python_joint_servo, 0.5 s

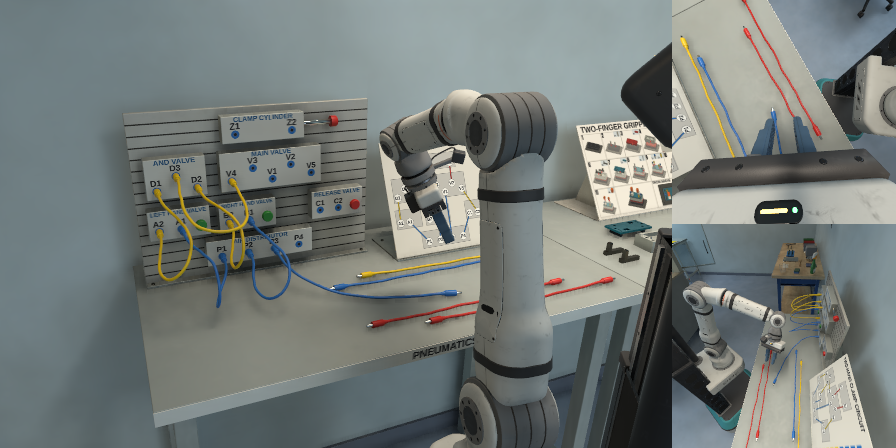R joints 60 6 104 -27 80 114, 177 -405 166, -45 -10 -89, -22 98 0, 27. Torso joints 341. Base. Camera 149 679 606, 22 -90 -37, -97 -24 0
arm.servo_j([1.055, 0.102, 1.815, -0.464, 1.392, 1.993])
arm.gripper.move(0.027)
torso.move(0.341)
base.move(0.000, 0.000, 0.000)

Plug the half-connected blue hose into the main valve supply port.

arm.servo_j([1.015, 0.241, 1.950, -0.673, 1.212, 2.142])
